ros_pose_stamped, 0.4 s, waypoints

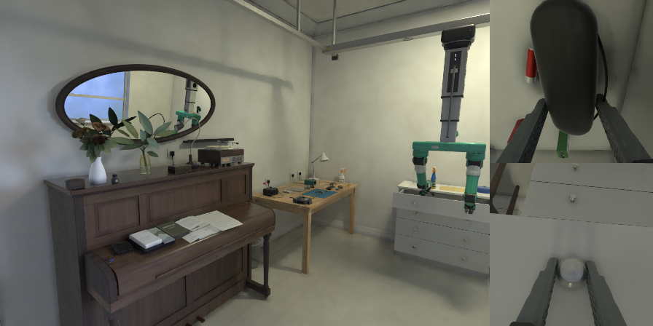R 286 -199 764, 77 1 -64, 0 100 1, 34. L 408 228 754, 8 34 -94, -100 0 -8, 59. Base. Camera -3040 -167 1554, 76 64 -13, 64 -77 0
right_pose: {position: {x: 0.2856, y: -0.1991, z: 0.7638}, orientation: {x: 0.001, y: 0.905, z: 0.004, w: 0.426}}
right_gripper: {position: 0.0342}
left_pose: {position: {x: 0.4081, y: 0.2282, z: 0.7543}, orientation: {x: -0.702, y: 0.689, z: 0.095, w: 0.151}}
left_gripper: {position: 0.0593}
base: {forward: 0.0000, left: 0.0000, turn_left: 0.000}

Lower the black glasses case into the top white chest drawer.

right_pose: {position: {x: 0.2840, y: -0.2037, z: 0.7629}, orientation: {x: -0.001, y: 0.906, z: 0.001, w: 0.423}}
right_gripper: {position: 0.0002}
left_pose: {position: {x: 0.4054, y: 0.2246, z: 0.7310}, orientation: {x: -0.702, y: 0.690, z: 0.096, w: 0.145}}
left_gripper: {position: 0.0494}
base: {forward: 0.0000, left: -0.0001, turn_left: 0.000}
